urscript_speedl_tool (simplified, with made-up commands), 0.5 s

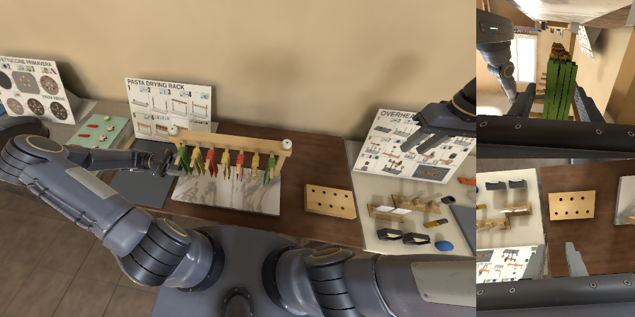R 459 360 275, 0 100 0, -99 0 16, 30. L -203 579 354, 99 -1 -15, 15 0 99, 58. Base. Camera 732, 0 83 56, 100 0 0

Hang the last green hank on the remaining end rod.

right: speedl(in_tool([0.000, 0.000, 0.000, 0.00, 0.00, 0.00]), a=5)
right: rq_move(186)
left: speedl(in_tool([0.000, -0.012, -0.066, 0.00, 0.00, 0.00]), a=5)
left: rq_move(120)
set_base([0.000, 0.000, 0.000])
